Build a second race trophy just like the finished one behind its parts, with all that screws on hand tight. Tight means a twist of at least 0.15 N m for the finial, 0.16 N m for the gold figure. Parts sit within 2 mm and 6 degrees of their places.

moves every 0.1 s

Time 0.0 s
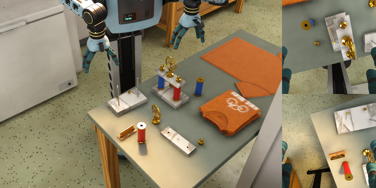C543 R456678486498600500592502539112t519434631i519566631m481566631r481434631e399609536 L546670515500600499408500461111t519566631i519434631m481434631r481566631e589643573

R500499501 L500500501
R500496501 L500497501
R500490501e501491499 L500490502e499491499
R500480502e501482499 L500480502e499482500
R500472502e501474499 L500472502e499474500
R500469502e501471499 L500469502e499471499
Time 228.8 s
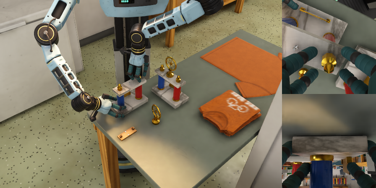C543 R468743488561562549437501578090t519449630i519555630m481531631r481466631e401656504 L494711507499600501537500593031t519524631i519476631m481476631r481524631e560616503

Rt500516501i500473501m500498500r500504500 L501500502500429500500e503507500
Rt500511501i500478501m500512502r500497500e500501500 L501499501499430500500
Rt500509501i500482502m500517502r500493500 L500499501499430500500e503505500
Rt500507501i500485502m500515501r500492500 L500500502500430500500
Rt500506501i500488502m500512500r500492500 L501499501500429500500
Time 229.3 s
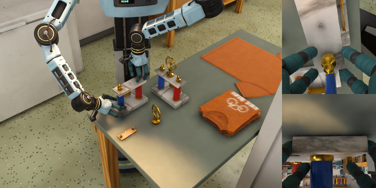C543 R468743488561562549437501578091t519448630i519555630m481535632r481463632e401656504 L493711507500600500452500588031t519524631i519476631m481476631r481524631e561619503

Rt500505501i500489502m500509500r500493500 L502500501500429500500
Ri500491502m500507500r500495500 L501500501499429500500
Rt500507501i500486502m500501500r500501500 L501499502499429500500e504507501
Rt500512501i500479501m500491500r500509500 L501499502500429500500
Rt500519501i500468500m500479499r500520499 L501499502500429500500
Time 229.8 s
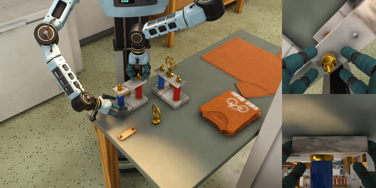C543 R468743488561562549437501577091t519448631i519555631m481543632r481458632e401656504 L493711506500600499400500498031t519524631i519476631m481476631r481524631e563623504

Rt500525499i500460497m500473496r500526496 L501500501500430500500
Rt500521500i500468499m500486498r500514498 L501500501500430500500
Rt500515501i500475501m500503500r500502500 L501500501500430500500e504510502
Rt500510501i500479502m500514502r500495501 L501500501500429500500
Rt500508501i500483502m500517502r500492501 L501500502500429500500
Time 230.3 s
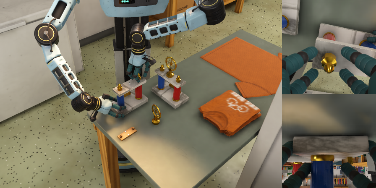C543 R468743488561562549437501578090t519449631i519556630m481526631r481466632e401656504 L493711506500600500438500422031t519524631i519476631m481476631r481524631e565627505

Rt500507501i500486502m500514501r500492500 L501500502500429500500
Rt500506501i500488502m500511500r500493500 L501499501500429500500
Rt500505500i500490501m500508499r500494499 L501499501500429500500e503511502
Rt500506501i500488502m500504500r500497500 L501500501500429500500
Rt500510501i500481502m500495500r500505500 L499500499500436500500
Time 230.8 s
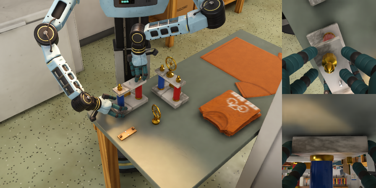C543 R468743488561562549437501578092t519447630i519555630m481545632r481456632e400657504 L494711506500600500540500408031t519524631i519476631m481476631r481524631e567632506

Rt500515501i500474501m500487500r500513500 L496500495500449500500
Rt500520500i500467499m500480498r500520498 L494501492500465500500t500498499i500503499m500503499r500497499
Rt500517501i500472501m500488499r500512499 L493502490500478500500t500493498i500510497m500511497r500489497
Rt500513501i500478501m500501500r500501500 L494502491500487500500t500498499i500504499m500504499r500496499
Rt500510501i500482502m500510501r500495500 Lt500493498i500511497m500511497r500489497
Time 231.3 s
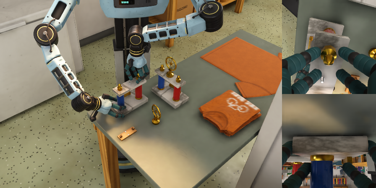C543 R468743488561562549437500578090t519448630i519555630m481529631r481466632e400657504 L492712502501600501580500440022t519520629i519482629m481482629r481518629e565636506

Rt500508501i500485502m500513501r500492500 Lt500503502i500495502m500495502r500505502
Rt500506501i500487502m500511500r500492500
Rt500506501i500489502m500509500r500493500 Li500492503m500493502
Rt500505501i500490502m500507500r500494500 Li500497501
Rt500508501i500485502m500501500r500500499 L501499501500499500500t500499500i500501500m500501500r500499500
